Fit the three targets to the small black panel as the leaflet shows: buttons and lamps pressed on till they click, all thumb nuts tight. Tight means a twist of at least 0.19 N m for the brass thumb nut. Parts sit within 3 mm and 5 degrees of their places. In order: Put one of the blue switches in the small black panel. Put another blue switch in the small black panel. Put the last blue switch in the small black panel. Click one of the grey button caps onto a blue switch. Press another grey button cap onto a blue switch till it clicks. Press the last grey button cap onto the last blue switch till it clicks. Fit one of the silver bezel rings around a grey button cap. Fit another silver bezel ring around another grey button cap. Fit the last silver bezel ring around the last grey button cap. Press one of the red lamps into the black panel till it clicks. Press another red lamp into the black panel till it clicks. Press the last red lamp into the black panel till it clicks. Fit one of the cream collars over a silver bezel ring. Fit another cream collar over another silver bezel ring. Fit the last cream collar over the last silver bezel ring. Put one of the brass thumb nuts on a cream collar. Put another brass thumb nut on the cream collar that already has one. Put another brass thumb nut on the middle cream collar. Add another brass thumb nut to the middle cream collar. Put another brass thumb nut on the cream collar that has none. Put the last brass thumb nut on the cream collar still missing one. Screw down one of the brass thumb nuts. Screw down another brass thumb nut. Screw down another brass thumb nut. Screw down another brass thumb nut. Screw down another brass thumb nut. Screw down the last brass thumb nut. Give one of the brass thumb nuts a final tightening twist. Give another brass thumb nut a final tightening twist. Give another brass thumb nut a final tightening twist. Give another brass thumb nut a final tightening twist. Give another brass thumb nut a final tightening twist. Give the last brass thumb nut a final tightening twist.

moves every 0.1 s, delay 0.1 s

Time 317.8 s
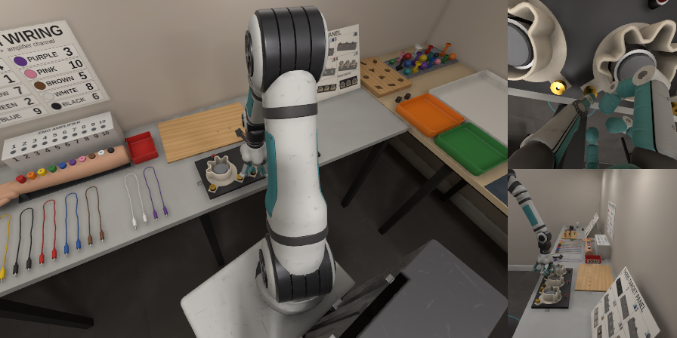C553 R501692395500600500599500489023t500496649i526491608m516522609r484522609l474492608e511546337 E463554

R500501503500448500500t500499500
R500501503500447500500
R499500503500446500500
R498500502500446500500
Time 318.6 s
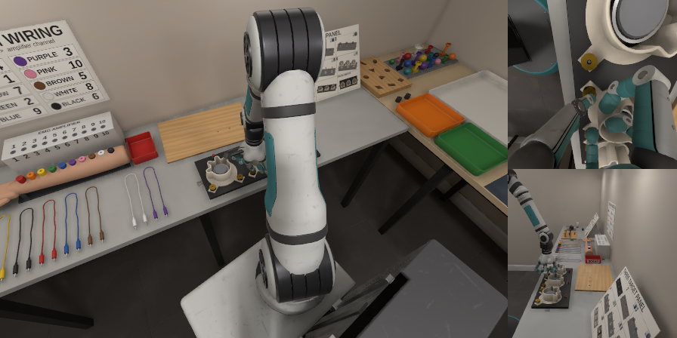C553 R500693397500600500547501588022t500498647i526491608m516522609r484522609l474492608e511547338 E463554

Rt500502499
R500499500500490500500t500502499
R499499500500469500500
R497500500500453500500
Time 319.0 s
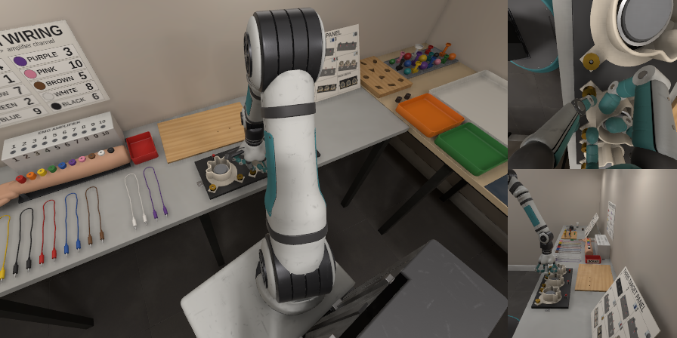C553 R500692397500600500528501596020t500500646i526491608m516522609r484522609l474492608e510547338 E463554

R496500499501447500500
R497499499501446500500
R498499498500446500500
R498499497500447500500
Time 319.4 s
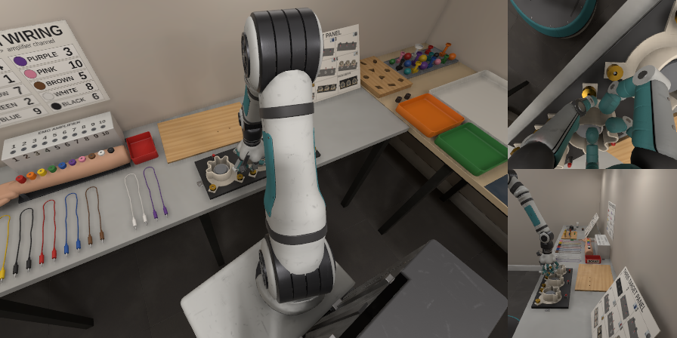C553 R498693397500600500450500587020t500500646i526491608m516522609r484522609l474492608e510547338 E463554

R498499497500447500500
R498499496500446500500
R499500496500446500500
R499500496500447500500
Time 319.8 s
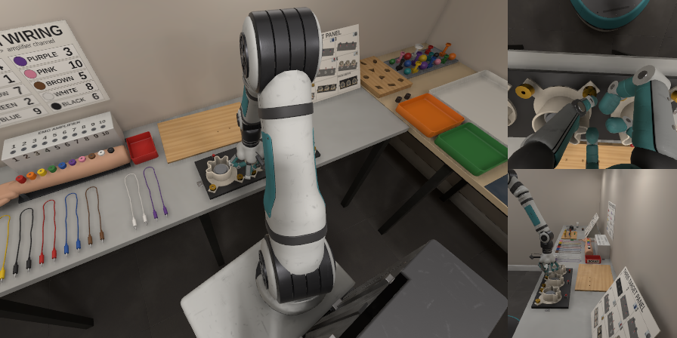C553 R497693395500600500403500525020t500500646i526491608m516522609r484522609l474492608e509547338 E463554

R500499496500447500500
R501499495500448500500
R502499496500449500500
R503499497500449500500
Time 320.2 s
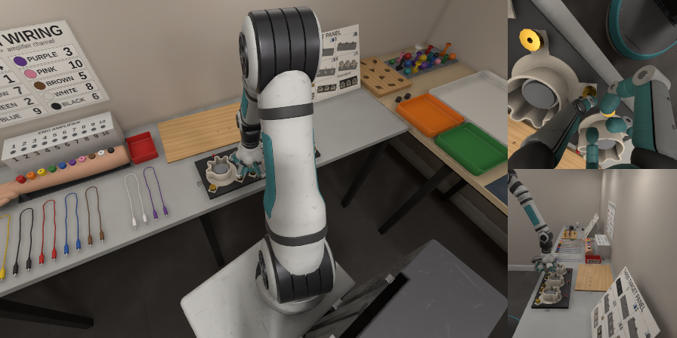C553 R497693394500600500414500449020t500500646i526491608m516522609r484522609l474492608e509546337 E463554

R503499497500448500500
R503500497500448501500
R504499498500449501500
R504501499500461500500
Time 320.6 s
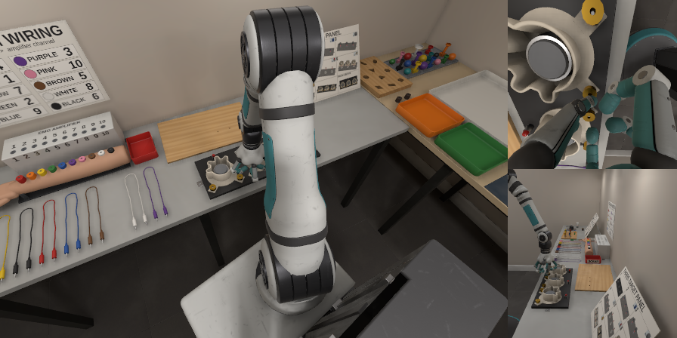C553 R499693393500600500474500404020t500500646i526491608m516522609r484522609l474492608e510546337 E463554

R502504499500481500500
R500505499500506500500
R498504499500532500500
R497504499500547500500
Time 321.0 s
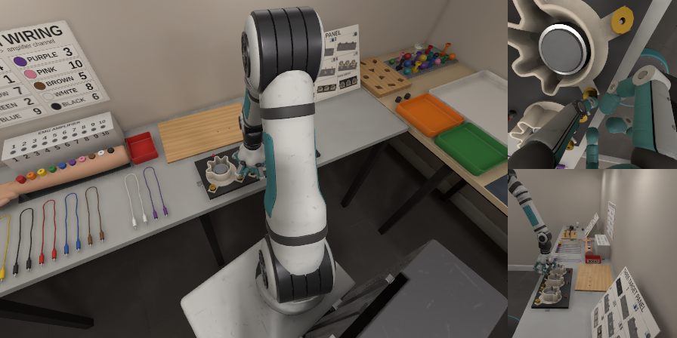C553 R499693394500600500470500405021t500502645i526491608m516522609r484522609l474492608e510546337 E463554

R497504499500552500500
R497504500499553500500t500497502
R497504501499553500500
R497504501500552500500t500496503
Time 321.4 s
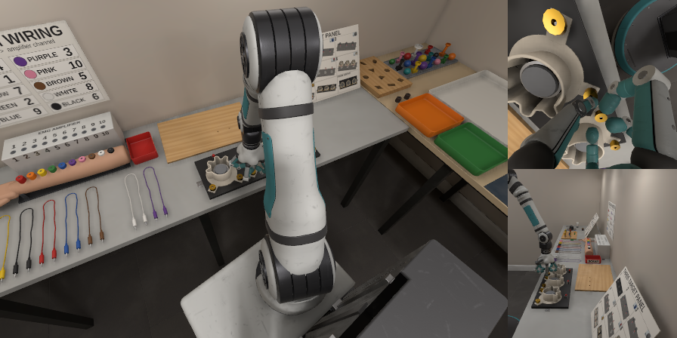C553 R498693394500600500412500452021t500502645i526491608m516522609r484522609l474492608e509547338 E463554

R498504502500553500500
R498504503500554500500t500495503
R499504503500555500500
R500505503500555501500t500495503
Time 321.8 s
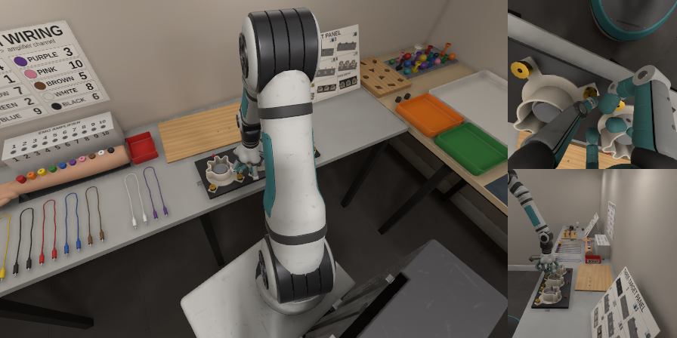C553 R497693396500600500404500528021t500501646i526491608m516522609r484522609l474492608e509547339 E463554

R502505503500555501500
R502505503500555500500t500495503
R502505502500555500500
R503505501500555500500t500492504
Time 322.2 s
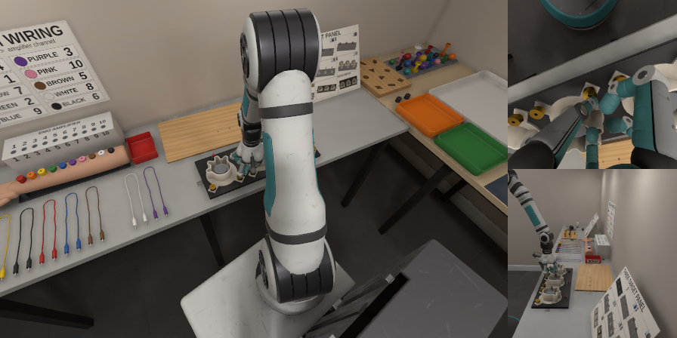C553 R498693397500600500453500588021t500501647i526491608m516522609r484522609l474492608e509547339 E463554

R504505501500555500500
R504505500500555500500t500492503
R505506499500555500500t500493502
R504506498500555501500
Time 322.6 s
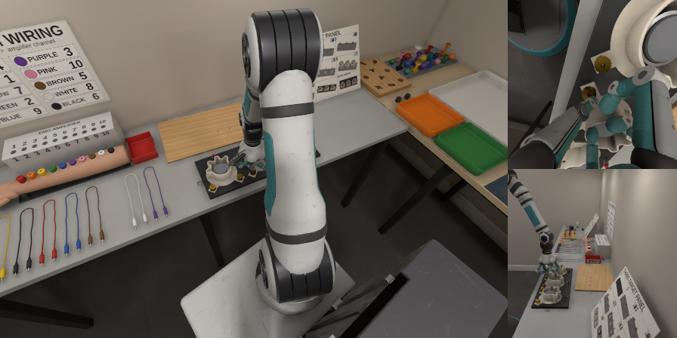C553 R500693397500600500531500595020t500501646i526491608m516522609r484522609l474492608e510547339 E463554

R504505497500555501500
R504505497499555500500t500494503
R503504496499555500500t500496502
R503504495500554500500
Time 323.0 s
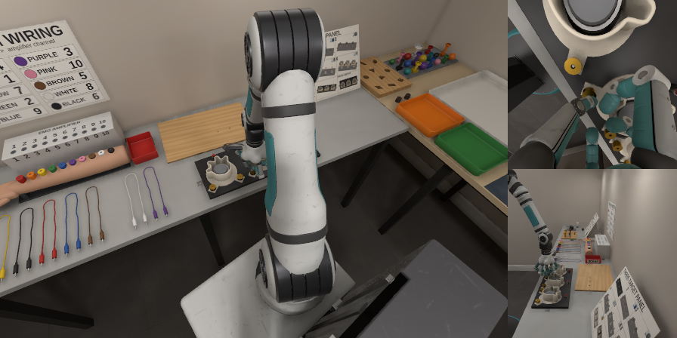C553 R501693396500600500590500543021t500501645i526491608m516522609r484522609l474492608e511547339 E463554

R502504495500554500500
R501504495500553500500t500495503
R501504494499552500500t500494504
R500504494499552500500
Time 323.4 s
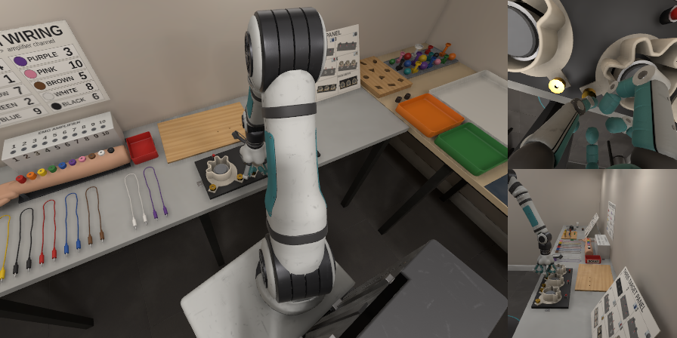C553 R501693395500600500591501459021t500502645i526491608m516522609r484522609l474492608e511547338 E463554

R499504494499553500500t500494504
R498504495499553500500
R498503495499545500500
R499500496500525500500t500492505
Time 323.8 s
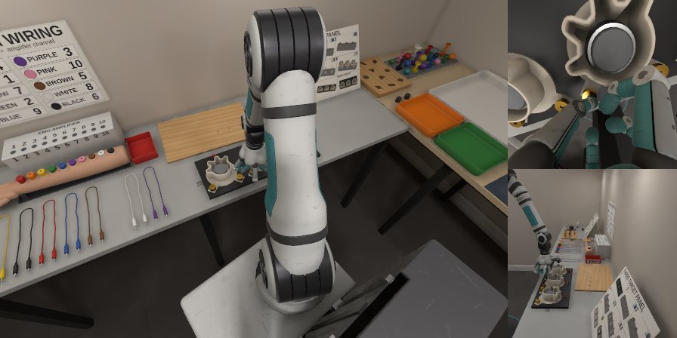C553 R500693394500600500546500411021t500502645i526491608m516522609r484522609l474492608e510546338 E463554

R500497497500500500500
R501498500500474500500t500492505
R502500501500460500500
R502500501500471500500
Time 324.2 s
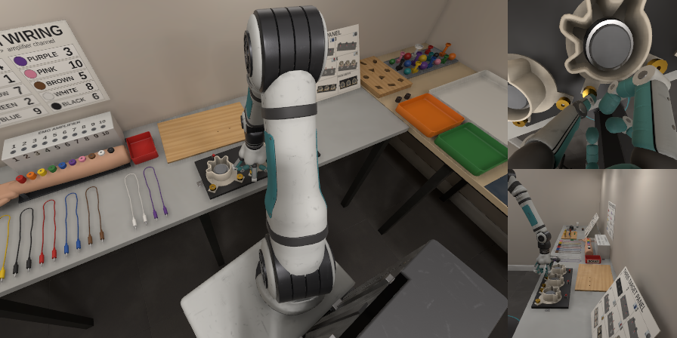C553 R501693394500600500571500430022t500498649i526491608m516522609r484522609l474492608e511546337 E463554

Rt500497501
Rt500499500
R500501499500500500500t500499500
R501501499500497500500t500498501
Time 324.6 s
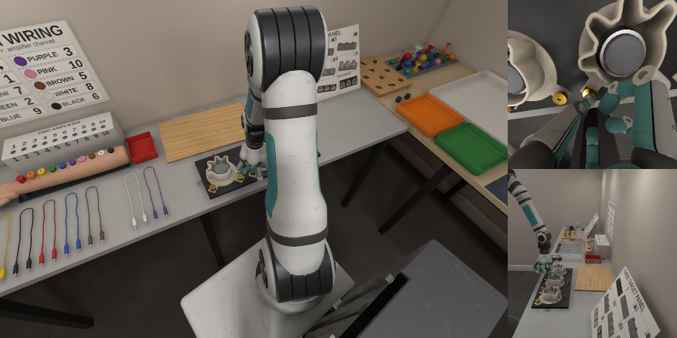C553 R501693394500600500578500437022t500497648i526491608m516522609r484522609l474492608e511546337 E463554

R502501500500479500500t500497501
R502501502500460500500
R502501503500451500500
R501501503500449500500t500500499
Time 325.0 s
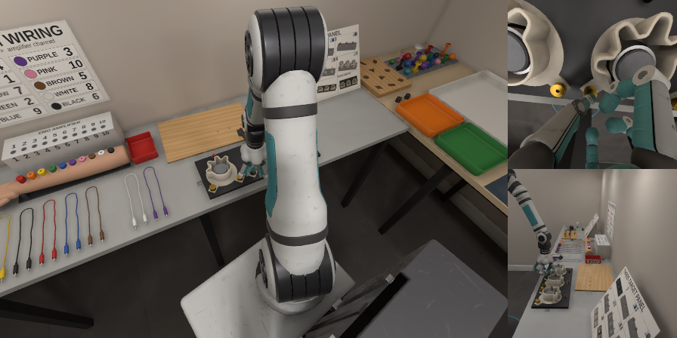C553 R501693395500600500598500482022t500497648i526491608m516522609r484522609l474492608e511546337 E463554

R501500503500448500500
R500500504500447500500t500501500
R499500503500447500500t500502499
R498500502500447500500t500501500
